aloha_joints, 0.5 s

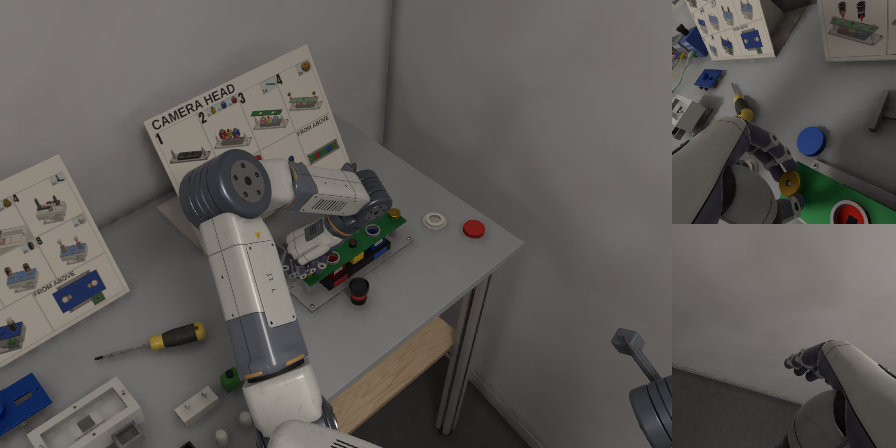R joints 117 13 -83 93 -100 96 -101, 520 42 274, 0 0 -100, 100 0 0, 96, tips 15 -12 123, 21 106 124, 4 106 125, -13 107 122, -28 104 102. L joints 10 129 -48 103 111 -88 155, 195 639 79, 0 0 -100, 98 -18 0, 19, tips 16 -29 124, 24 -64 125, 6 -63 125, -10 -41 64, -21 -39 58. Torso joints 606. Base. Camera -17 -206 1097, 21 67 -72, 95 -30 0
[0.175, 2.258, -0.836, 1.799, 1.930, -1.529, 2.708, 0.20, 0.016, -0.029, 0.124, 0.024, -0.064, 0.125, 0.006, -0.063, 0.125, -0.010, -0.041, 0.064, -0.021, -0.039, 0.058, 2.040, 0.228, -1.443, 1.629, -1.737, 1.667, -1.758, 1.00, 0.015, -0.012, 0.123, 0.021, 0.106, 0.124, 0.004, 0.106, 0.125, -0.013, 0.107, 0.122, -0.028, 0.104, 0.102, 0.606, 0.000, 0.000, 0.000]

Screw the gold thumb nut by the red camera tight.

[0.455, 2.443, -1.086, 2.184, 1.332, -1.035, 2.042, 0.04, 0.016, -0.043, 0.121, 0.023, -0.055, 0.123, 0.006, -0.057, 0.123, -0.010, -0.041, 0.059, -0.021, -0.039, 0.054, 2.039, 0.229, -1.444, 1.631, -1.738, 1.667, -1.758, 1.00, 0.015, -0.012, 0.123, 0.021, 0.106, 0.124, 0.004, 0.106, 0.125, -0.013, 0.107, 0.122, -0.028, 0.104, 0.102, 0.606, 0.000, 0.000, 0.000]
